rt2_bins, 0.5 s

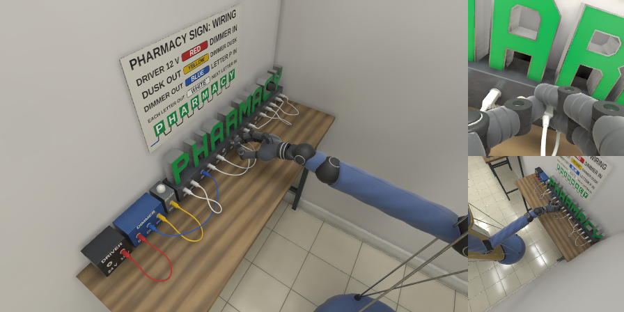R 819 -160 910, 96 2 -29, 9 -97 21, 0, tips 0 -11 174, 15 -2 174, -15 12 178. Base. Camera 427 470 1608, 38 -58 -72, -83 -56 1

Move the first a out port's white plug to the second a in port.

0 128 91 132 113 128 126 255 128 128 128 128 128 128 128 128 128 128 128 128
